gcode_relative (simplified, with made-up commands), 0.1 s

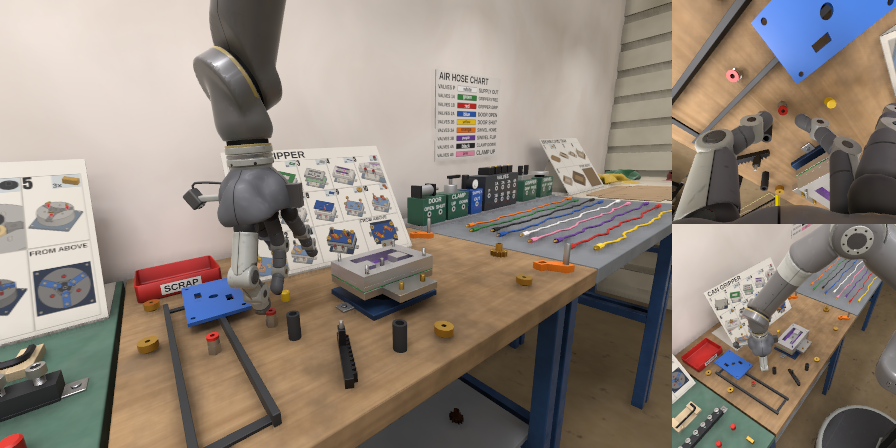R 563 226 60, 3 -4 -100, 74 -67 5, 30, tips 0 -28 176, 30 125 157, 0 25 178, -30 124 157. Base. Camera 153 340 241, 85 -48 -22, -50 -86 -6

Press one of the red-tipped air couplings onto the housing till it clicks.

G91 G1 X0.0 Y0.4 Z-0.2 A0.0 B0.0 C0.0 S29.9
